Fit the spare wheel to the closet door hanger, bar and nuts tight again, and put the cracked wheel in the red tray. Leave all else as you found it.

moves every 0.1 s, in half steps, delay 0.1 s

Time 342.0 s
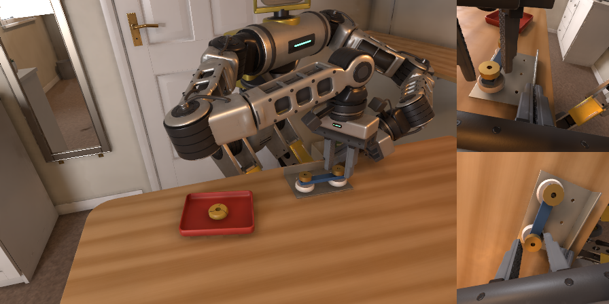C530 R550594381501600501432500573035e481554363 L548598396412545485483500599003e628575469

R500500500500494500500
R500500500500488500500
R500500500498478500500
R500500500498464500500
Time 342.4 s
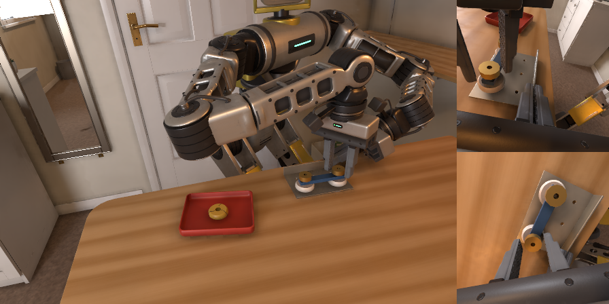C530 R550594381500600501427500568035e481554363 L548598396412545485483500599002e628575469

R500500500500440500500
R500500500500416500500
R500500500500404500500
R500500500500402500500
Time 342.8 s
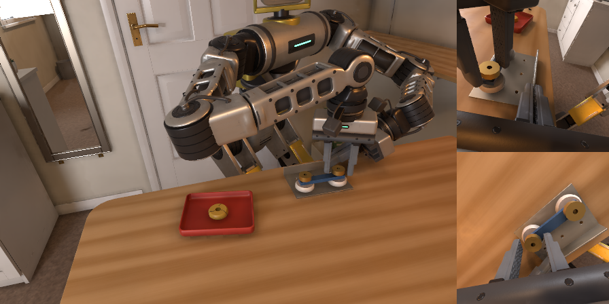C530 R550594381500600500403500523035e481555363 L548598396412545485483500599002e628575469

R500500500500404500500
R500500500500404500500
R500500500500402500500
R500500500500402498500
